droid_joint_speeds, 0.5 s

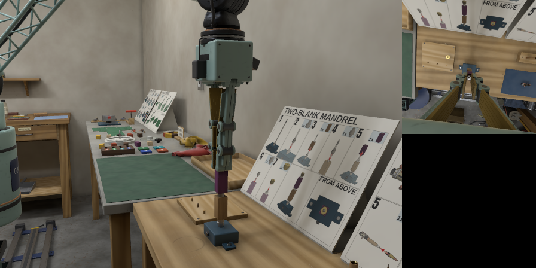R joints 51 56 59 0 65 -51, 668 -781 180, 0 0 -100, 1 -100 0, 13. Torso joints 176. Camera 394 -1458 346, 32 94 -15, 95 -32 0

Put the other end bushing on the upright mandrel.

[0.00, 0.00, 0.00, 0.00, 0.00, 0.00, 0.84, 0.000]
